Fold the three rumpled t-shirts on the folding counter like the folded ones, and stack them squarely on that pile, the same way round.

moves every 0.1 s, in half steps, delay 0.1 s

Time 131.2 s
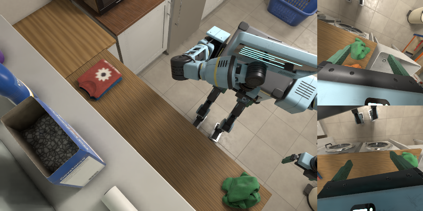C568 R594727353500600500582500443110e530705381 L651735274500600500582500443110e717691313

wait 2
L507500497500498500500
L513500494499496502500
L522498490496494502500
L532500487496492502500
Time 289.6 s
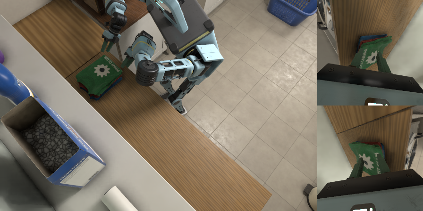C568 R421780459452573450548569554044e434742562 L454779430441572462452432445043e491715380

R490460489510500492504 L511462467511500490505
R485460486510500492500 L506460459511500490500
R483464485511500490500 L505464454509500489500
R484462483507500493500 L502462459507500493500
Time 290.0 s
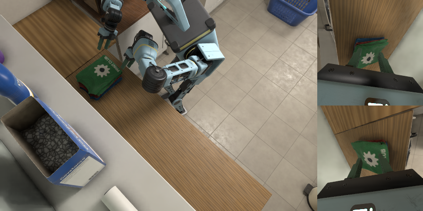C568 R419771456457579456552561559048e433734557 L456771422447578468447439441049e499710368

R489472488506500494500 L501472465505500496500
R493486493 L500486481
R497494498500500500505 L499496494501500498505
hold
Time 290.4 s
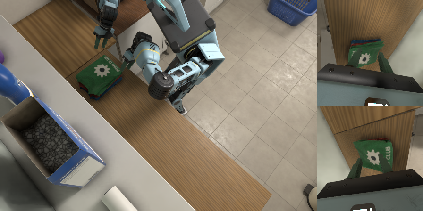C568 R417766454460582459554557561048e432730553 L457766416449581470445443439049e507709360

hold
R500502500500500500497 L500500500499500502497
hold
R500500500 L500500500500500500500
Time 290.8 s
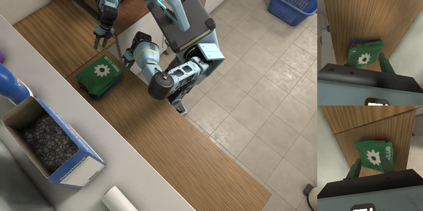C568 R417766454460582459554557561053e432730553 L457766416449581470445443439051e507710360

R500500500500500500507
hold
hold
B501502502
B501507506
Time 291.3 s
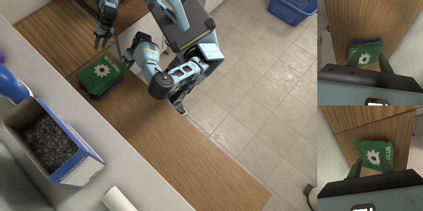C568 R417766454460582459554557561050e432730553 L457766416449581470445443439050e507710360

B502512510
L502500497 B503516513
B503520517
B504524520
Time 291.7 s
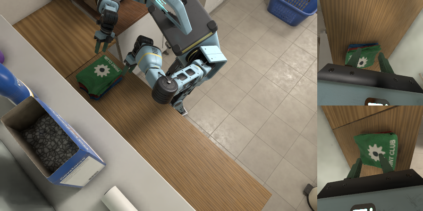C568 R419766444462582457552557563050e431730545 L460766408450581469447443437050e511710355

B505527523
B505531526
B505534529
B505535530
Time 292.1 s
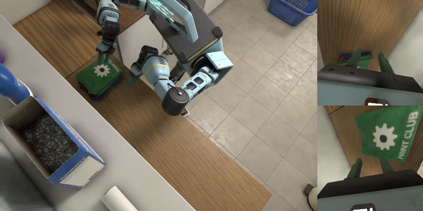C568 R425766423465582455548557567050e430730526 L468766390453581465452443433050e522709341

B506536531
B506537531
B506538532
B506538532
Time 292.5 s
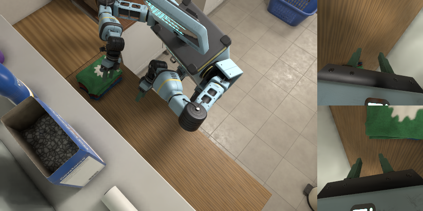C568 R435766396469582452541557571050e430730499 L481766367456581461458443429050e539709324

B506537531
B505536530
B505533528
B505530526
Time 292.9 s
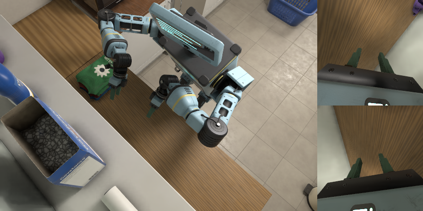C568 R447766370474582449534557574050e433730472 L496766346460581457465443426050e558709308

B505527523
B504523520
B503520517
B502515513
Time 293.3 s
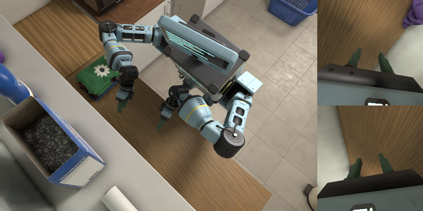C568 R458766352477582447529557576050e437730452 L508766331463581455470443423050e574709297

B502511509
B501506505
hold
hold
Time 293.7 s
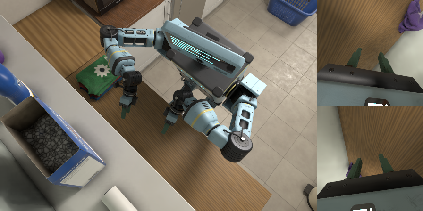C568 R462766346478582447528557577050e439730444 L513766327464581454472443423050e580709293

R499498502498500499500 L501494503503496502500
R501498498496502495500 L503490499506490506500
R502496497495502492500 L504484493511482509500
R503494499494502491500 L507480493513478510504
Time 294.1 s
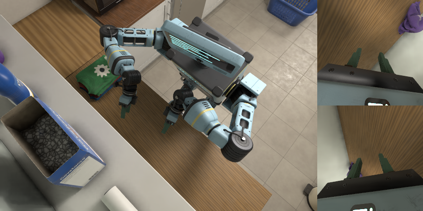C568 R462766347480581445530558576050e439731445 L513765327464581454478445420051e581709293

R502492501492502490500 L508476491513478513500
R503492499493504489500 L511478490513478513500
R501492498493504489500 L511482486513476513500
R502492497492502490500 L513482482515476514500
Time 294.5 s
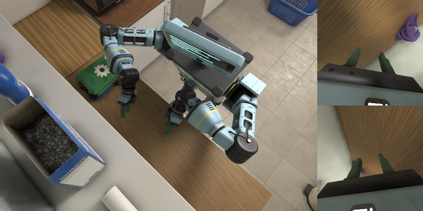C568 R462764347485580442536559572050e438732447 L515760325464582456497452412055e585709291

R501492498492502490500 L513484482515478514500
R503490499492504490500 L514486481513478513500
R503492499495504490500 L515488479514476511500
R503492499495502490500 L516488477514476511500
